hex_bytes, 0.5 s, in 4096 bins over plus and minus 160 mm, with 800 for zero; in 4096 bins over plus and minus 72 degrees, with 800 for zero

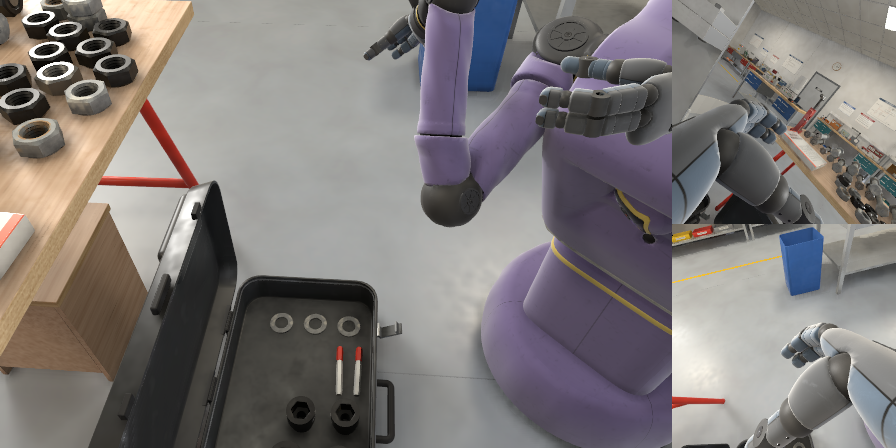R 84 453 831, -69 71 14, 51 33 79, 83, tips 17 -11 104, 26 92 107, 7 92 107. L 213 260 413, -88 16 46, 48 10 87, 83, tips 17 11 104, 26 -92 107, 7 -92 107. Camera 1296, 0 74 68, 100 0 0

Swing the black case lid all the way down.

79585787E80080080000080080080080080080080080080075382B80D800800800000800800800800800800800800800
